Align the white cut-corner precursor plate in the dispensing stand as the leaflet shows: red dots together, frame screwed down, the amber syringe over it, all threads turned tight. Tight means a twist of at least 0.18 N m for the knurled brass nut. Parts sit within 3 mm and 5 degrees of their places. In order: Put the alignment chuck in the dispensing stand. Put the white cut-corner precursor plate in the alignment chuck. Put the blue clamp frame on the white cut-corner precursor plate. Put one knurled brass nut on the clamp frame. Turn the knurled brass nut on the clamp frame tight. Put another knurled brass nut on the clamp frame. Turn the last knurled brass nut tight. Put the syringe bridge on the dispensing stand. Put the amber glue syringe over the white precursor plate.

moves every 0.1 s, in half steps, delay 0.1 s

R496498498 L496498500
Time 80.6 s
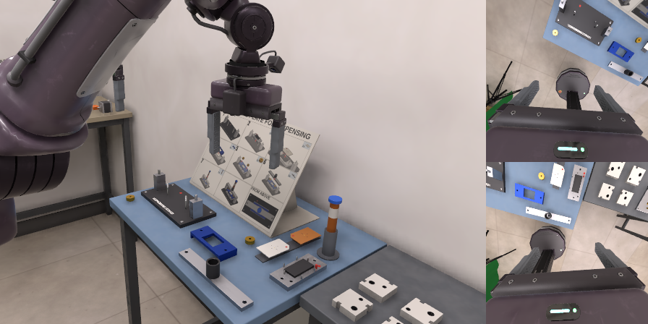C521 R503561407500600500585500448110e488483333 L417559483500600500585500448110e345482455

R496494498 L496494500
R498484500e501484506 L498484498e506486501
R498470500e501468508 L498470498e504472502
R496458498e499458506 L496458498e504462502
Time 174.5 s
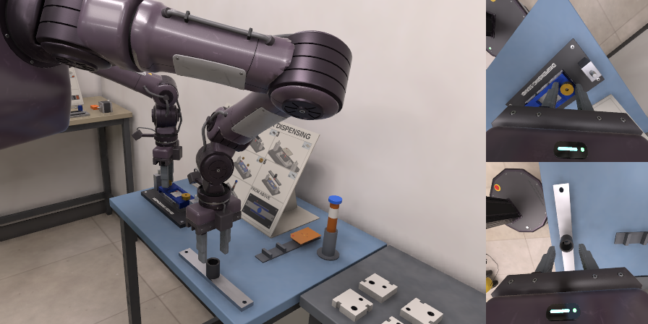C521 R489626429500600501577500564047e521519373 L447629525500600500504500600032e388525493

L494496497502386500500
L494498497502388500500
L494500497500388500500
L496498498500386500500
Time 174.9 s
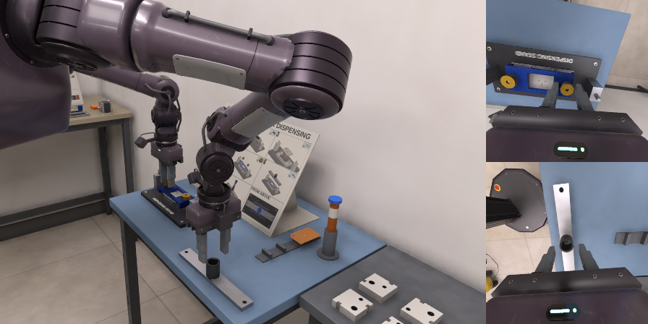C521 R489626429500600501577500564047e521519373 L446629525500600500426500568032e387529492

L496498498500386500500
L496498496500386500500
L496498496502386500500
L494496497502386500500
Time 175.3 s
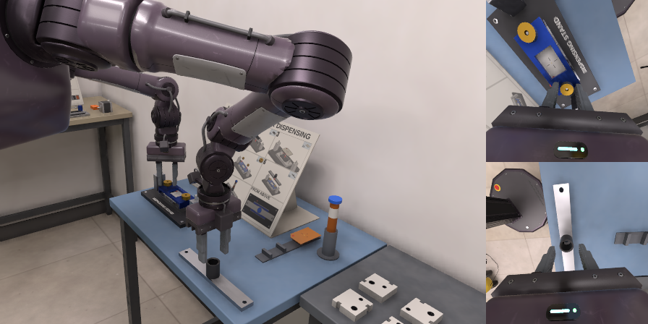C521 R489627429500600501577500564047e521519373 L447629525500600500401499486032e387533491

L494498497500386500500
L496498498500388498500
L496498496500388500500
L494496497500386500500
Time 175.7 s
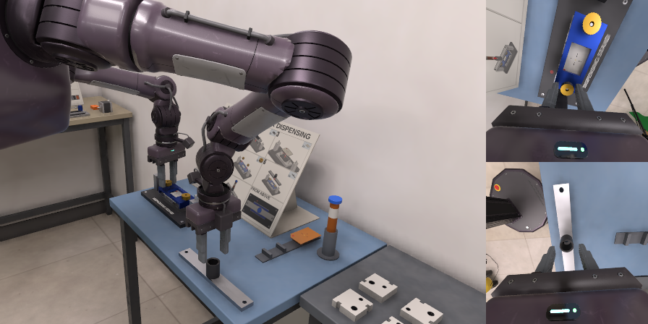C521 R489626429500600501577500564047e521519373 L447629525500600500446500416032e386536490

L494498495502386500500
L494498497502386500500
L494498497500386500500
L496498498500386498500
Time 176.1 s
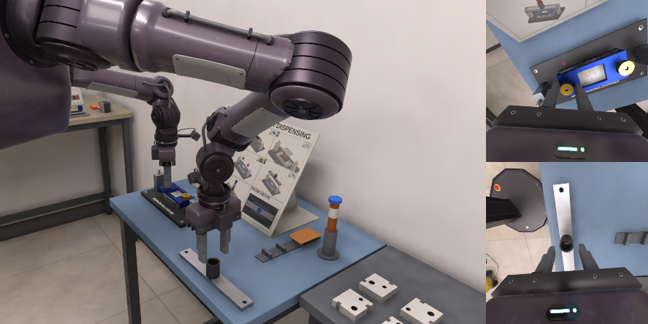C521 R489626429500600501577500564047e521519373 L446629525499600500530501405032e385539489

L496498498502386498500e504506496
L496498498500394500467
L496496498500434500500
hold
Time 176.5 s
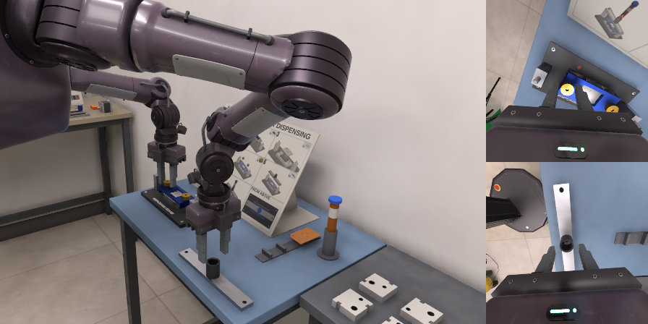C521 R489626429500600501577500564047e521519373 L447629525499600500592501460032e384540489

hold
hold
hold
hold
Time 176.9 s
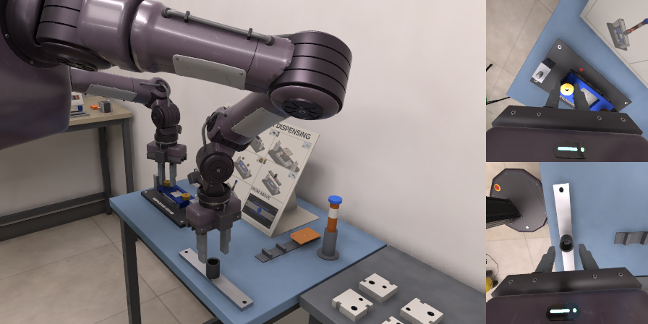C521 R489626429500600501577500564047e521519373 L446629525499600500595501469024e384541489

hold
L496498498500548498500
L496498498500596500500
L496498498500612500500
L496498498500614500500
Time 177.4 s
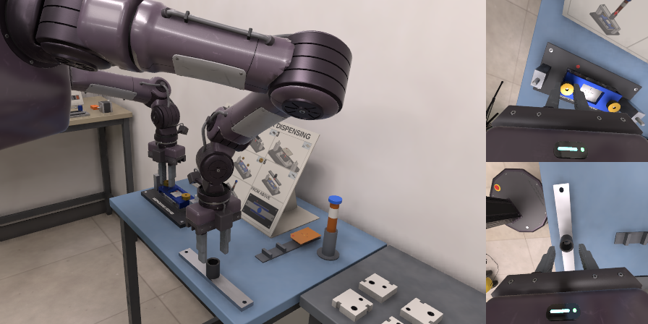C521 R489626429500600501577500564047e521519373 L446629525499600500578501437024e384540489

L496498498500614500500
L496498498500614500500
L496498498498614500500
L496498498500614500500
